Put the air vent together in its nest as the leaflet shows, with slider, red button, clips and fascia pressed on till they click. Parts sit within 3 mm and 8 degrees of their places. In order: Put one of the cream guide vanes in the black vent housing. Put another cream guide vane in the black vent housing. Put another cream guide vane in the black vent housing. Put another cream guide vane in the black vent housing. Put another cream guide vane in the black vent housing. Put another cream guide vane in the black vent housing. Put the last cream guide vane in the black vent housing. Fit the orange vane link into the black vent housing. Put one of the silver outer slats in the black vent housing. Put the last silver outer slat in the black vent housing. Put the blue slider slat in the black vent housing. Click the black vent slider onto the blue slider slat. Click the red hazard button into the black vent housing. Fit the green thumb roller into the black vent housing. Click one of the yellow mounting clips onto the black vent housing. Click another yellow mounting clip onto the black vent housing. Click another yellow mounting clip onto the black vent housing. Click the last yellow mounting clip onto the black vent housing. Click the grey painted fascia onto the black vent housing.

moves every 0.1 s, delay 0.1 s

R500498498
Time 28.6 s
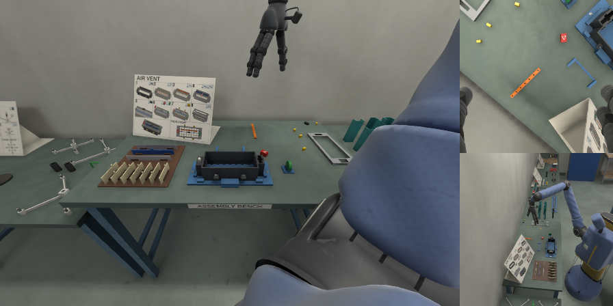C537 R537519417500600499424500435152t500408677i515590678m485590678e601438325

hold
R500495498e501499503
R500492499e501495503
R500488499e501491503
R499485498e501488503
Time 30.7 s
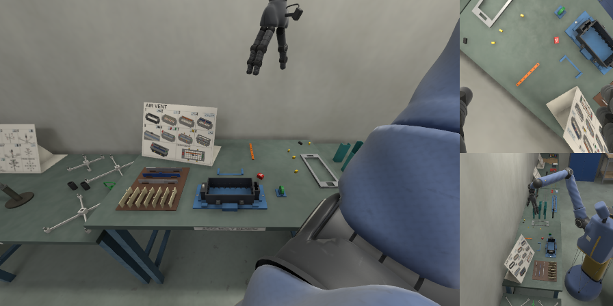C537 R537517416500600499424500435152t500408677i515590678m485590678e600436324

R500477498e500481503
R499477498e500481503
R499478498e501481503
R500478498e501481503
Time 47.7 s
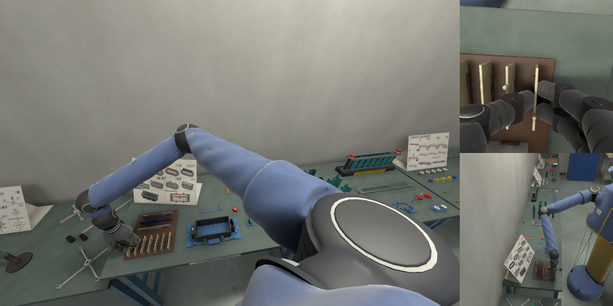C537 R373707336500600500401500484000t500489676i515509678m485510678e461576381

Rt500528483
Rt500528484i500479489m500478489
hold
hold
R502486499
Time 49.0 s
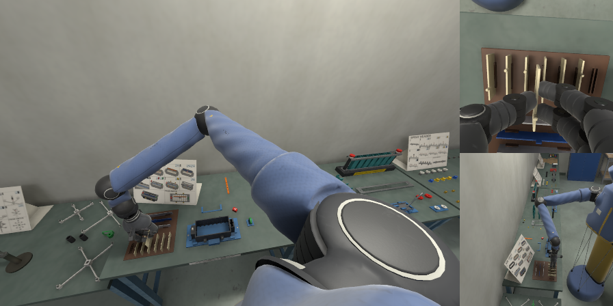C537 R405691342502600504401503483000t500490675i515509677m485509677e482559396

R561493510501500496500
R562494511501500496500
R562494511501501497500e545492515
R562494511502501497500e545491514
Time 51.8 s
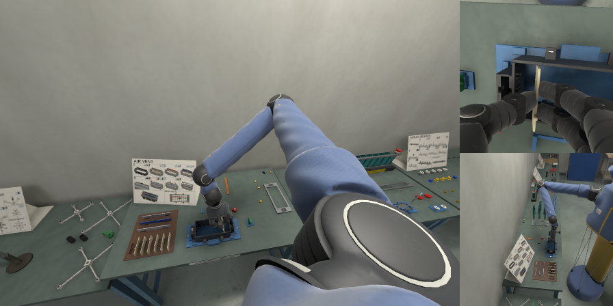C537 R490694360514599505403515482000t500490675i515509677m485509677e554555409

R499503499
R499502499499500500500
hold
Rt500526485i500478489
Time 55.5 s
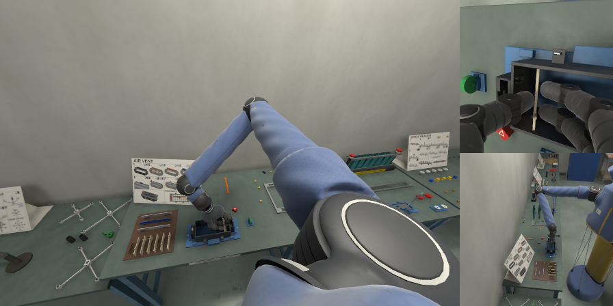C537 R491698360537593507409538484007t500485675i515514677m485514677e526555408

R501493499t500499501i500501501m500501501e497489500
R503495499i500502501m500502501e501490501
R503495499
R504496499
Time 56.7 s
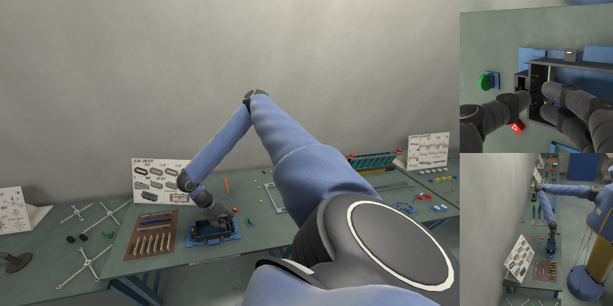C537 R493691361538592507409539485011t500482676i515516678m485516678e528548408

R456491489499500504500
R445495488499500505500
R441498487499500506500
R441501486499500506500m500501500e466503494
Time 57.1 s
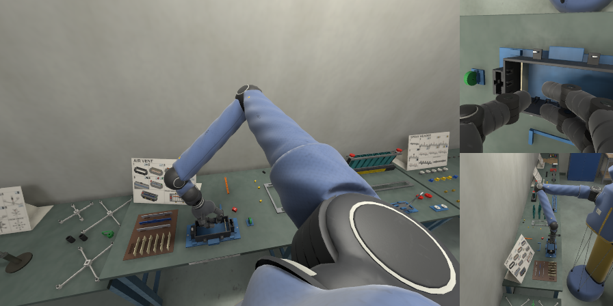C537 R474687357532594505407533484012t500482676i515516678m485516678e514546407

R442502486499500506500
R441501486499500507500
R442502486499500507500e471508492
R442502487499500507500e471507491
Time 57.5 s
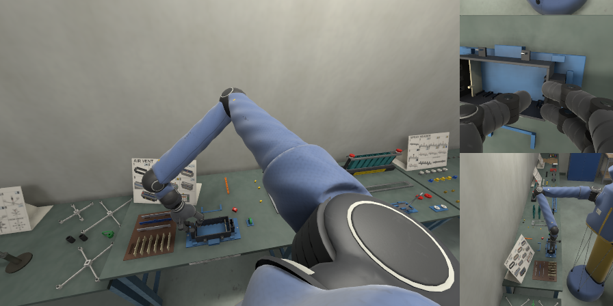C537 R449689351524597504404525484012t500482676i515516678m485517678e499549403

R441502486499500507500e469507489
R441501486499500507500e470506489
R441501486500500507500e470507489
R441502486500500507500
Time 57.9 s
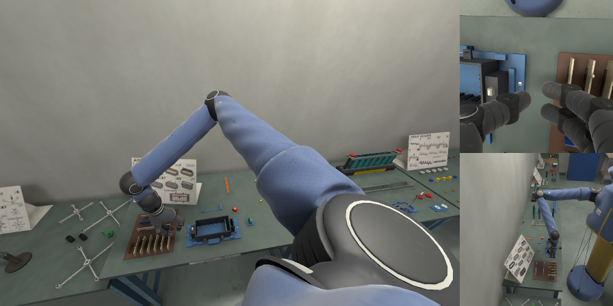C537 R424690346516599502403516484012t500482676i515516678m485517678e484551397

R442504487499500507500e472511487
R441503487499500507500
R443506487499500507500e475518486
R444509486499500507500e477524486
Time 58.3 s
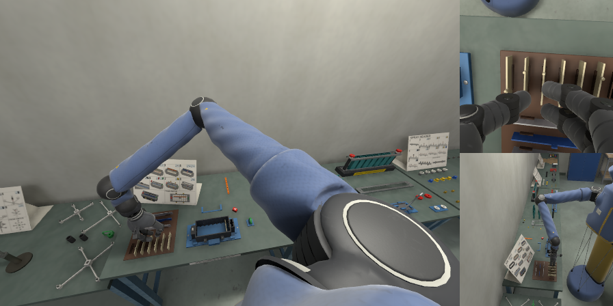C537 R399692341508600501402508483012t500482676i515516678m485517678e471556390

R453512489500500506500e479522486
R467514493500500505500e484517489
R482512496
R494507498
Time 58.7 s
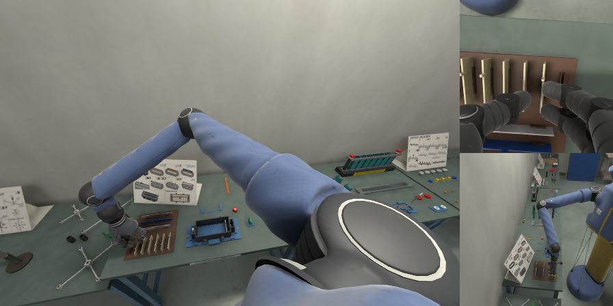C537 R382698337501600500401501484012t500482676i515516678m485517678e464563385

hold
hold
hold
R501510499501500501500
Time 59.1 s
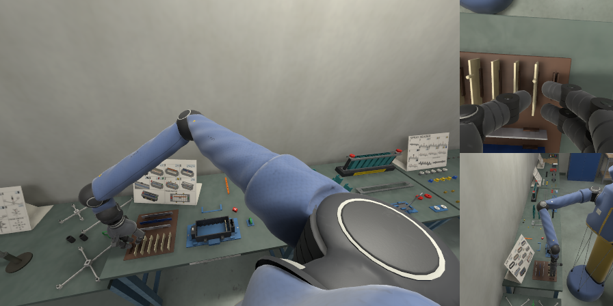C537 R381699337500600500401500484012t500482676i515516678m485517678e464563385

R502520499
R502522499
R501515499
R501507499
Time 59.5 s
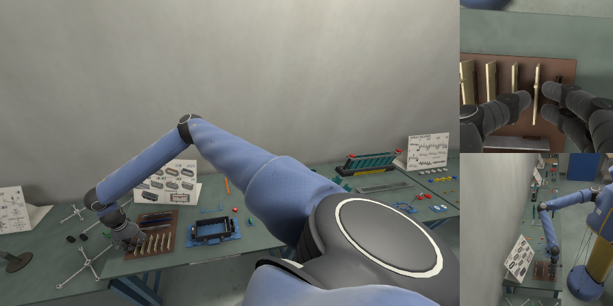C537 R382706337500600500401500484012t500482676i515516678m485517678e464569385

R501502499
Rt500499501
hold
Rt500498501
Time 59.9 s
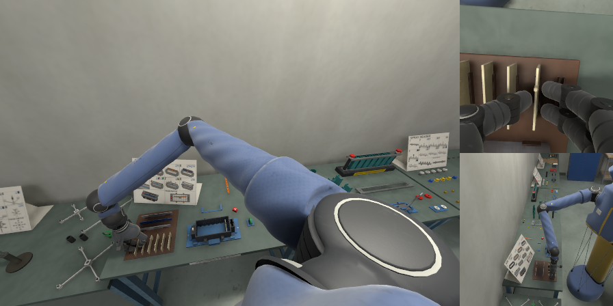C537 R382707337500600500401500484011t500483676i515516678m485517678e464569385

Rt500503501i500496500m500495500
hold
Rt500504500i500495500
Rt500505500i500495500m500495500
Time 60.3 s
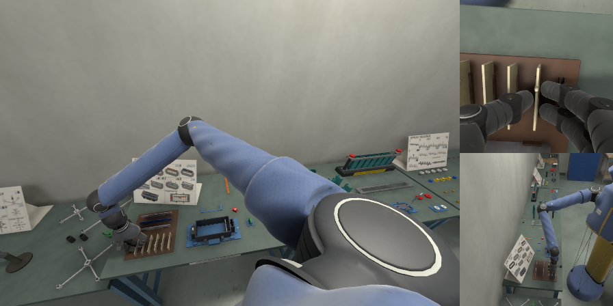C537 R382708337500600500401500484005t500486677i515513678m485513678e464569385

Rt500505500i500495500m500495500
Rt500500499i500500499m500499500
Rt500510495i500492496m500492496
Rt500521488i500483492m500484492
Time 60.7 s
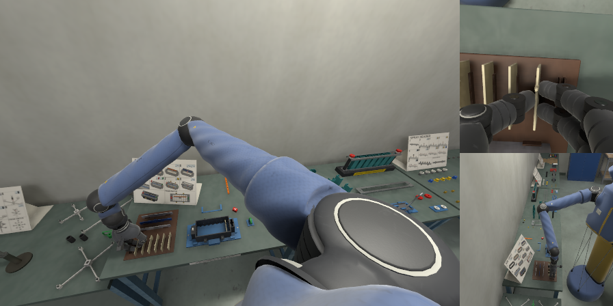C537 R382707337499600500401500484001t500488677i515511678m485511679e464569385

Rt500529484i500477489m500478489
Rt500527484
Rm500478489
Rt500526485
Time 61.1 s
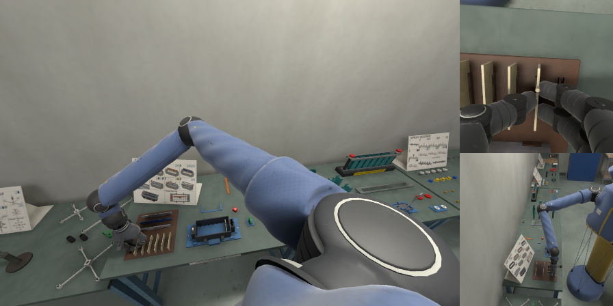C537 R382708337499600500401499484000t500491675i515510677m485510677e465569385

hold
hold
R501486499500499500500
R503474499500497500500e501481503
R512464501501487499500
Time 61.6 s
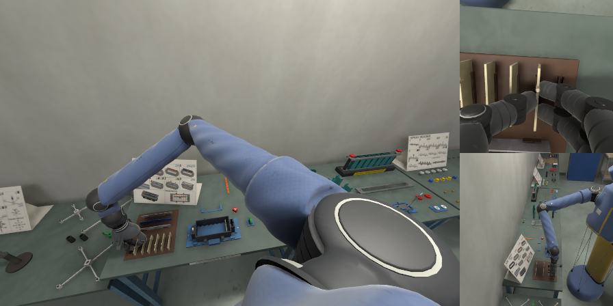C537 R383703337499600500402499482000t500491675i515510677m485510677e466566386

R521463503501476498500
R531472506501466498500
R536484507502461498500e519473512
R539493507502458498500e518476510
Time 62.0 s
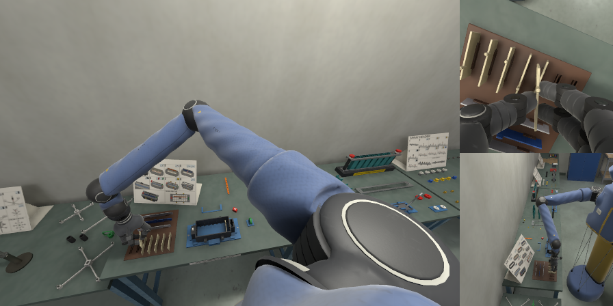C537 R394692340500600503419502441000t500491675i515510677m485510677e472552391

R539495508503457498500e518477509
R539495508503457499500e523479511
R539495507503458499500e526481512
R540495507502458500500e529482512
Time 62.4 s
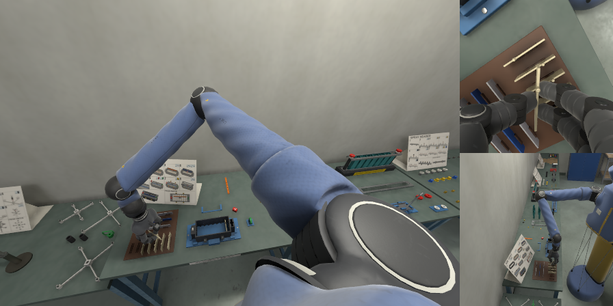C537 R411690344498600507469506405000t500491675i515510677m485510677e481542395

R539495507502457500500
R540495508502457500500
R539495508502458501500e540487513
R539496507502459501500e543488513
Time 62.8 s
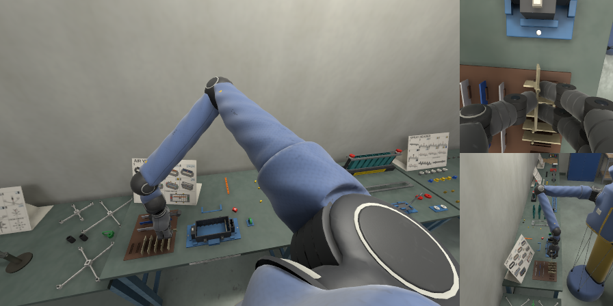C537 R427689348492599507531509405000t500491675i515510677m485510677e496535400

R537495507501460502500e547490512
R537496507501460502500
R536496507501461502500
R536496507500461502500
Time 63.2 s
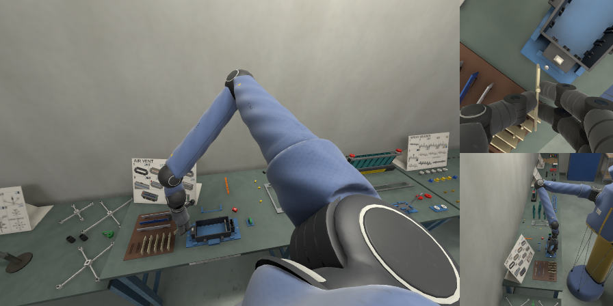C537 R442687351486599503577512438000t500491675i515510677m485510678e516531405

R535496508500461502500e558495507
R535496508500461502500e555494504
R534498507499462502500e552495502
R531501506499466502500e548503501
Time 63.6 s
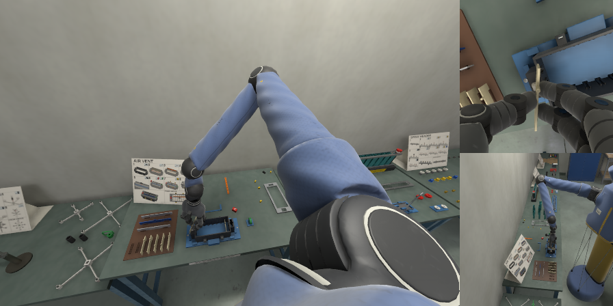C537 R457686355484599494598515488000t500491675i515510677m485510678e537529407

R523506504499474501500e540515502
R514508502499483501500e532521502
R506505501
Rt500525486m500477488
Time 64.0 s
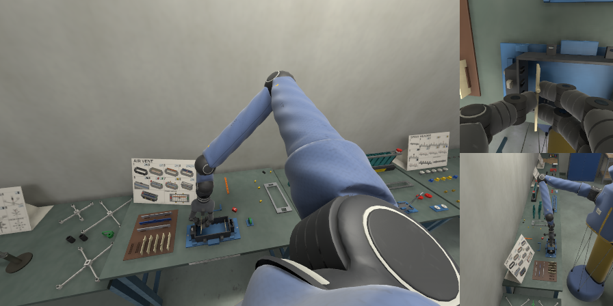C537 R463689356485598488597517515000t500491675i515510677m485510678e549534408

hold
hold
hold
R500503498499500500500e507508501
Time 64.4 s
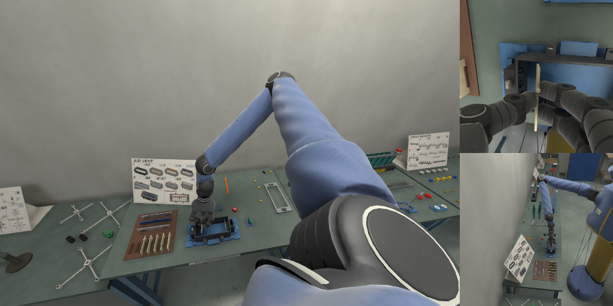C537 R463689356485598488598517515000t500491675i515510677m485510677e549534408

R499507497498500500500e508517501
R499508497e511519502
R500505498e511516501
R500502499e509514500
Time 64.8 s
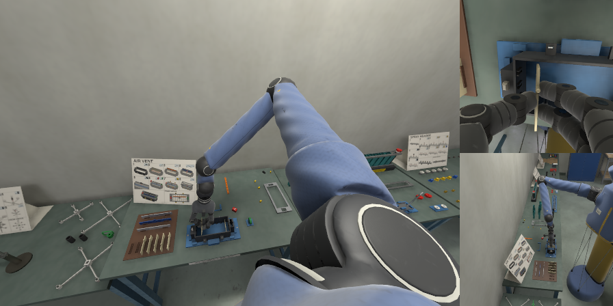C537 R463692356485598486597517514000t500491675i515510677m485510677e552541408

R500502500e511513500
R499500500503500501500e510511500
R500501498505500501500e505513500
R500501496506500501500e506514500
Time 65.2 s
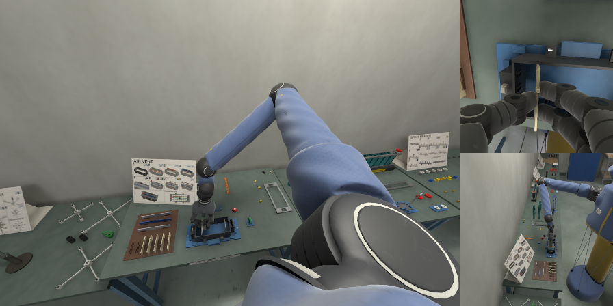C537 R463693356484598490597517515000t500491675i515510677m485510677e554545408

R500502496505500501500e506515500
R500503497e506513500
R500504498502500500500e506514500
hold
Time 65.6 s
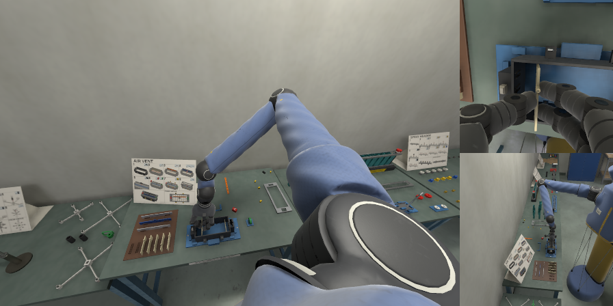C537 R463695356483598494597517516000t500491675i515510677m485510677e555551409

hold
hold
R500499498
hold
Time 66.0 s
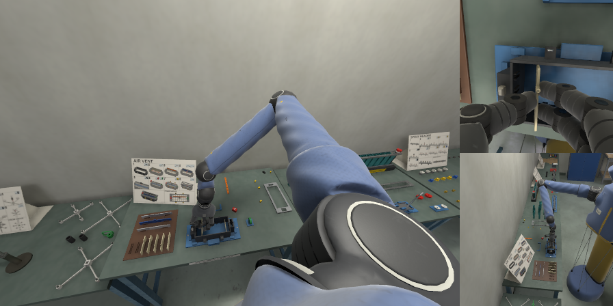C537 R463695356484598495597517516000t500491675i515510677m485510677e555551409

hold
R499499498500501502500e513507499
R499500499500501504500e523513497
R500502499500500505500e528517496
R501502498500500505500e528517495
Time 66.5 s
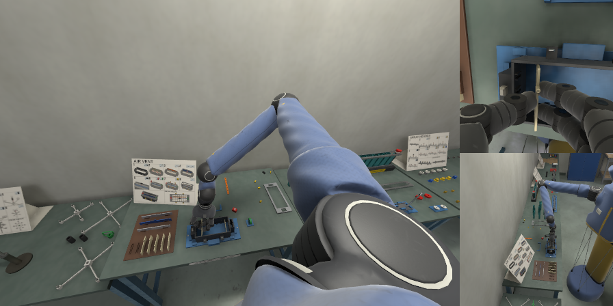C537 R463696356480598495597520515000t500491675i515510677m485510677e562556408

R499501498499500505500e524512495
R499501498499500504500
R499501498499500504500
R499501498500500505500
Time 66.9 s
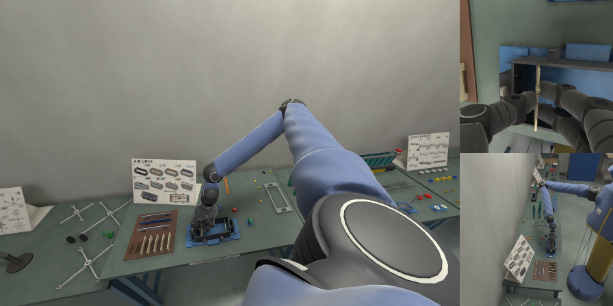C537 R462697355474596493595526515000t500491675i515510677m485510677e568560406

R500502498500500505500
R500502498499500505500
R499501499499500505500
R499501499499500505500
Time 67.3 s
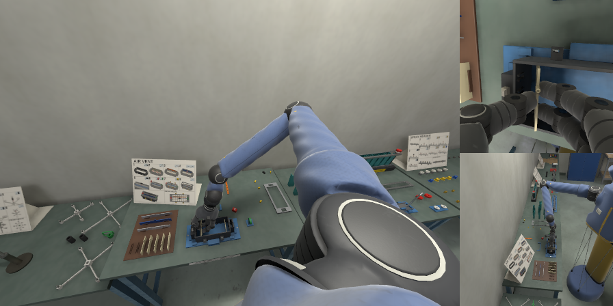C537 R462698355468594492593533515000t500491675i515510677m485510677e575562405

R499502498500500505500m500476487
R500504498500501504500
R500505498
R499504499500500501500
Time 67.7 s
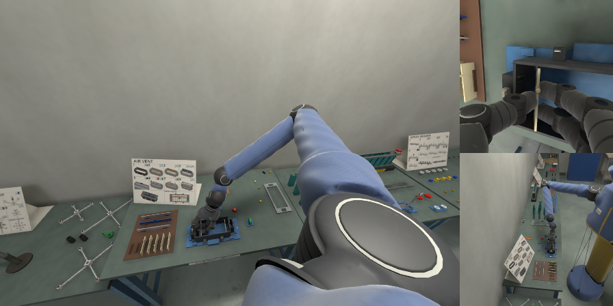C537 R462700355463592492591538514000t500491675i515510677m485510677e579565404

R499502499
hold
hold
R500499498
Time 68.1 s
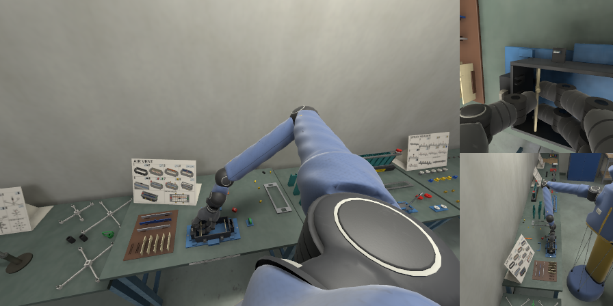C537 R461701355462592492591539514000t500491675i515510677m485510677e579565403

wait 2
Rt500513494i500489495m500488494
Rt500499500i500499500m500499500
Rt500498500i500501500m500501500
Rt500498500i500503500m500502500
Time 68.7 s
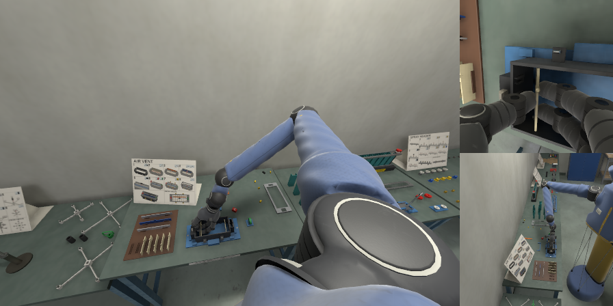C537 R461701355462592492591539514000t500488676i515511678m485511678e579565403

Rt500497500i500504500m500504500
Rt500497500
hold
Rt500497500
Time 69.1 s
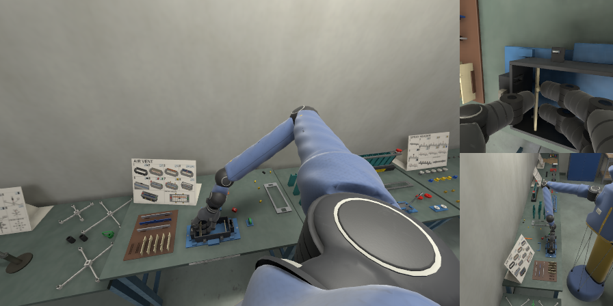C537 R461701355462592492591539514006t500486675i515515678m485515678e579565403

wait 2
R500497498
R501493498501499501500
R500490499502499501500
R500491499
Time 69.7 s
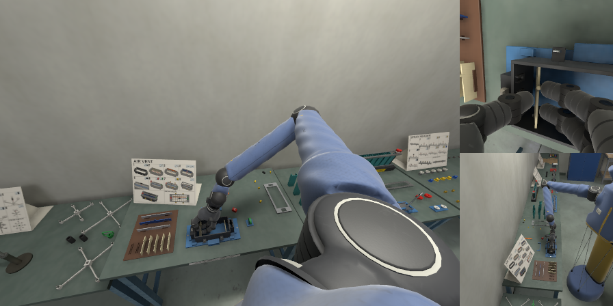C537 R462699355461592493591539515008t500484675i515515678m485515678e581565403

R498493498t500499501i500501500m500501500
R497495498t500499501
R496496498t500498501i500502500
R496496498m500501500
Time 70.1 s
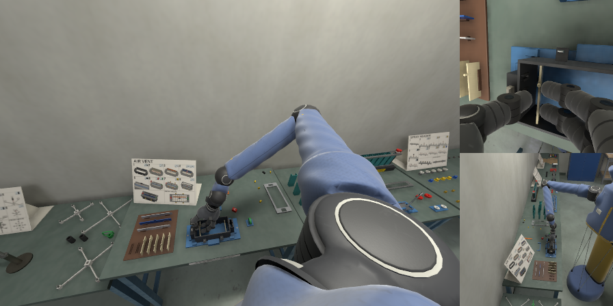C537 R461697355461592493591539515010t500483676i515516678m485516678e580564403

R496496498
R496497498
R496498498
R497498498
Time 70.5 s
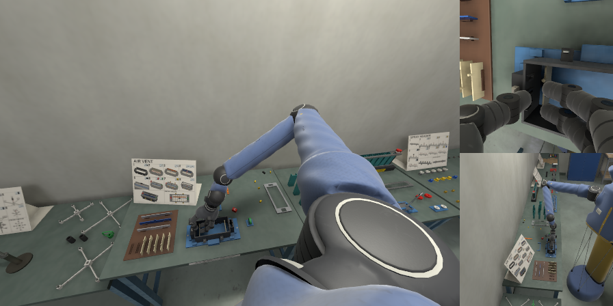C537 R459696355461592493591539515012t500482676i515517678m485516678e578564404

R498492498
R498480498500500499500
R487477495501500496500e482491506
R471484490502500491500e448503512
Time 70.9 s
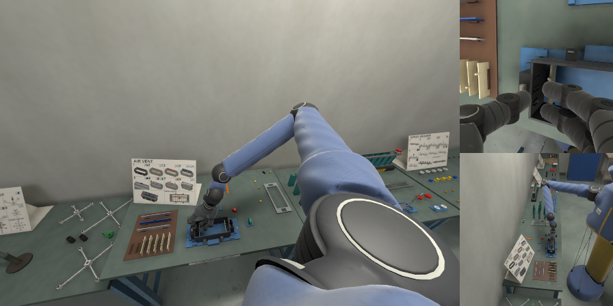C537 R457690354463593494591538515012t500482676i515517678m485516678e575561405

R458493487502500488500e427516513
R456500487502500488500e422516509
R461506487502500488500
R463508487502501488500
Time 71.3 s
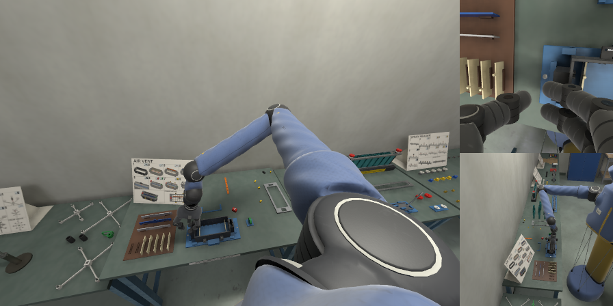C537 R441690350478598496596522516012t500482676i515517678m485516678e544565409

R462510487503501489500
R461512487503500489500
R463513488502500489500
R469513489502500490500e437503486
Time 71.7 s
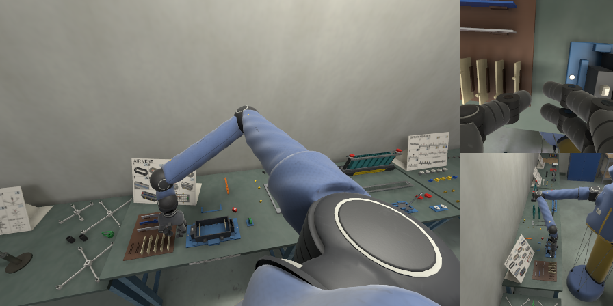C537 R426696345494600498598506516012t500482676i515517678m485516678e511567405

R479510492502500493500
R490504496
hold
hold
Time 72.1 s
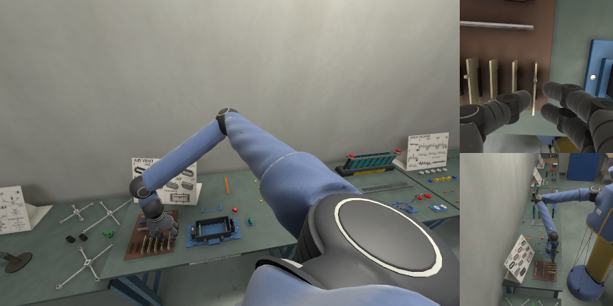C537 R421698344500600500599500516012t500482676i515517678m485516678e500567402

R500499498
hold
hold
R498499498
